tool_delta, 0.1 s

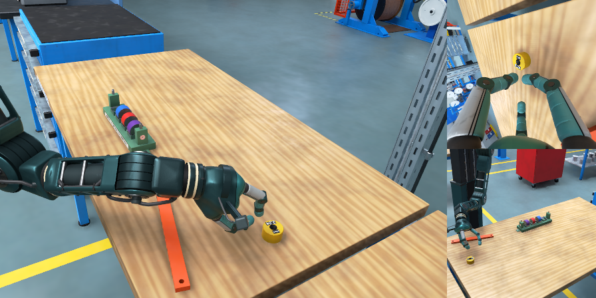R 82 481 528, 59 74 32, -80 58 14, 43, tips 0 -16 153, 9 5 152, -55 32 152. Base. Camera 551, 3 54 84, 100 -6 0

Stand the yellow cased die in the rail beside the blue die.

R505497506500500500501i500500499m500500500 B500500500
